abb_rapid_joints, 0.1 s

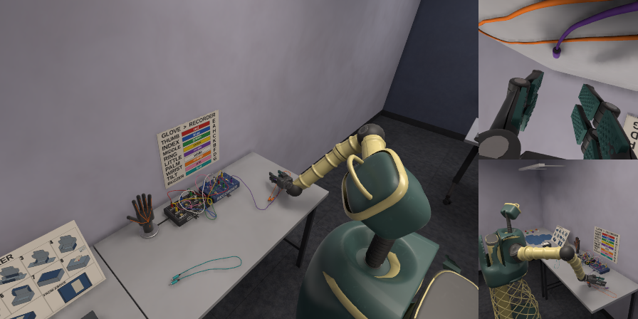R joints 121 55 13 109 -7 60 141, 794 -575 69, 87 -38 -31, 40 92 -1, 50. Torso joints 655. Base. Camera -9 565 1152, 58 -58 -58, -70 -72 3
MoveAbsJ [120.5,55.4,12.8,108.9,-7.3,60.1,141.2], vmax, fine, tool0;
g_MoveTo 50.0;
Set_torso [654.6];
Set_base [0.0,0.0,0.0];

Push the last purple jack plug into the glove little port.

MoveAbsJ [119.1,55.0,13.2,108.4,-7.7,60.4,142.0], vmax, fine, tool0;
